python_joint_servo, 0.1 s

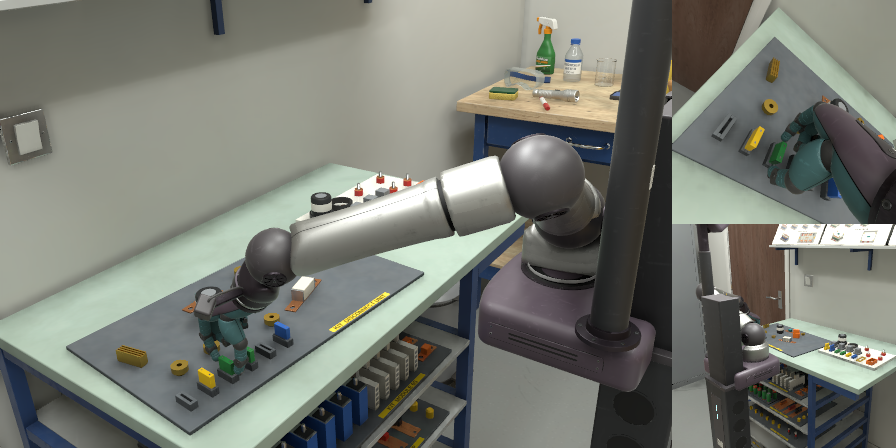R joints -100 61 -64 84 27 42 50, 411 468 42, 0 0 -100, 100 -7 0, 24, tips 15 20 124, 15 74 125, 7 43 74, -10 40 66, -21 39 60. Torso joints 658. Base. Camera -256 1037 654, 56 -72 -41, -80 -60 -4
arm.servo_j([-1.748, 1.057, -1.118, 1.470, 0.470, 0.736, 0.869])
arm.gripper.move(0.024)
arm.move_thumb(0.015, 0.020, 0.124)
arm.move_index(0.015, 0.074, 0.125)
arm.move_middle(0.007, 0.043, 0.074)
arm.move_ring(-0.010, 0.040, 0.066)
arm.move_little(-0.021, 0.039, 0.060)
torso.move(0.658)
base.move(0.000, 0.000, 0.000)

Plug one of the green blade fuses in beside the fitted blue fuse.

arm.gripper.move(0.016)
arm.move_thumb(0.015, 0.025, 0.124)
arm.move_index(0.015, 0.069, 0.125)
arm.move_middle(0.007, 0.044, 0.074)
arm.move_little(-0.021, 0.039, 0.059)
